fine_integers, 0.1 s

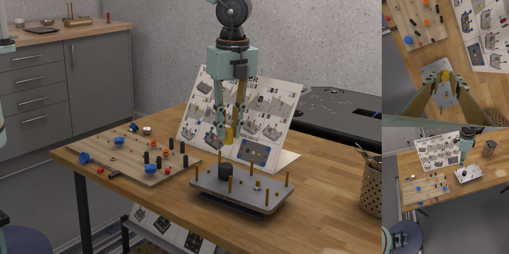R 857 415 180, -1 0 -100, 46 89 -1, 30. Base. Camera 1532 -524 650, -61 70 -37, 75 66 0
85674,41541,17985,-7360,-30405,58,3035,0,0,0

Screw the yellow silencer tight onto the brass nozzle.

88175,40804,17885,-4971,-31012,41,1777,2,-10,-1
